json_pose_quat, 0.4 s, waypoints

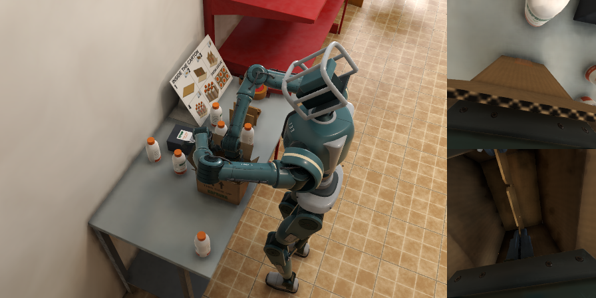R 319 134 982, -9 0 -100, -1 -100 0, 2. L 453 133 984, -7 -1 -100, -1 -100 1, 3. Base. Camera -48 1089 2432, 25 -58 -78, -92 -39 -1
{"right": {"position": [0.319, 0.134, 0.982], "rotation": [0.001, 0.999, -0.003, -0.044], "gripper": 0.002}, "left": {"position": [0.453, 0.133, 0.984], "rotation": [0.003, 0.999, -0.003, -0.035], "gripper": 0.003}, "base": [0.000, 0.000, 0.000]}

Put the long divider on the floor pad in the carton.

{"right": {"rotation": [0.001, 0.999, -0.004, -0.044], "gripper": 0.017}, "left": {"gripper": 0.000}}
